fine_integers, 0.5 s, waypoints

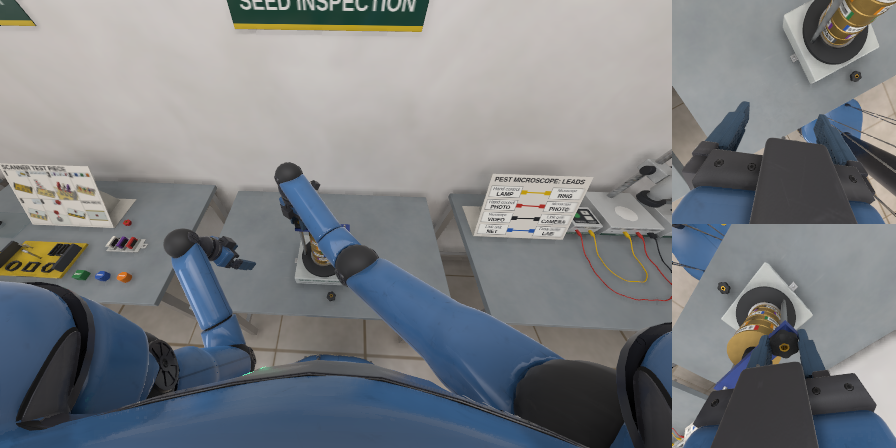R 570 166 1066, 0 0 -100, 55 83 0, 39. L 441 347 1035, 33 -26 -91, -61 -79 1, 94. Base. Camera 103 5 1719, 58 4 -81, 6 -100 0
57011,16586,106593,-9030,-30063,1,3901,44057,34710,103486,27802,-9454,6068,9400,0,0,0

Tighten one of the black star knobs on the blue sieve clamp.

56938,16601,106664,-22160,-22234,-15,44,44042,34705,103493,27802,-9453,6071,9400,-8,1,2
